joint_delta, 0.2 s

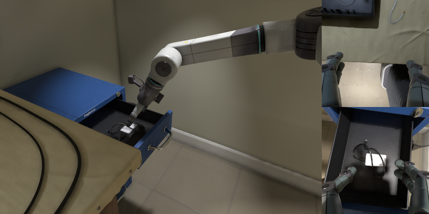R joints -39 104 53 90 -89 45 -87, 736 -466 605, 46 5 -89, 18 -98 4, 80, tips 0 -49 146, 12 48 146, -12 48 147. L joints 19 118 18 109 -62 86 -65, 567 362 822, 0 0 -100, 0 -100 0, 126, tips 0 75 145, 12 -74 147, -12 -74 147. Torso joints 7. Camera 366 40 1043, 39 -74 -55, -87 -49 3

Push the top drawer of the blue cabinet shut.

R524486503517494528504501t500500500i500500500m500501500
